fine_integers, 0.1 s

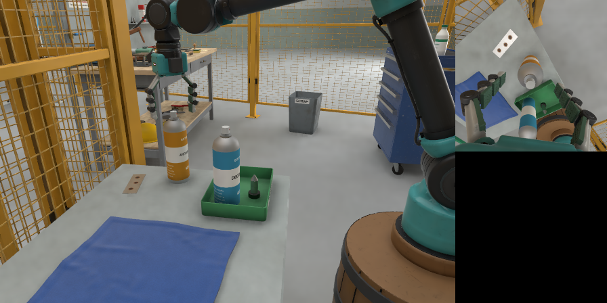R 779 353 1007, 0 0 -100, 0 -100 0, 102. Camera -43 709 1252, 78 -50 -38, -55 -83 -2
77873,35265,100717,-31413,7,-62,10242

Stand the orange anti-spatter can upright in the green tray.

77920,35254,98152,-31414,8,-55,10244
